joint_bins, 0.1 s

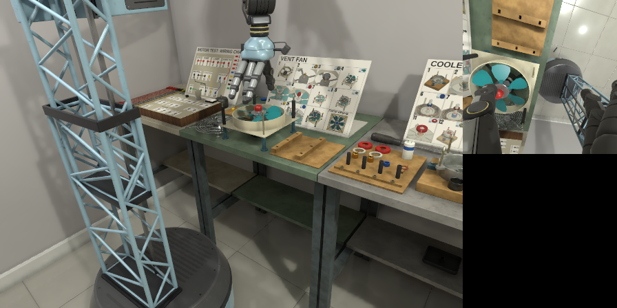R joints 9 66 -45 131 97 41 42, 328 -336 1030, -4 3 -100, -99 -10 3, 152, tips 0 -93 176, 30 125 157, 0 90 178, -30 124 157. Torso joints 846. Camera -541 -924 1322, 68 58 -45, 61 -79 -8

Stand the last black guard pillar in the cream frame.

131 128 130 128 127 126 123 255 128 128 128 128 128 128 128 128 128 128 128 128 129
